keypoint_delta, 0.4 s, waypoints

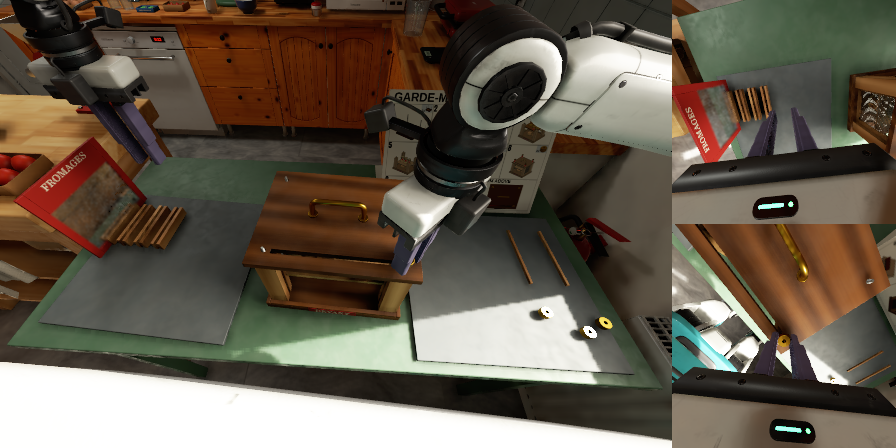R 108 331 186, 0 100 0, 77 0 64, 22. L -365 306 401, 0 100 1, 99 0 -11, 27. Base. Head 6 53. Camera 543, 0 79 61, 100 0 0

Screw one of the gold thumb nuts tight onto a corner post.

R501502500495500532504500470 L500500500505501500496501501 B499500500 E500500
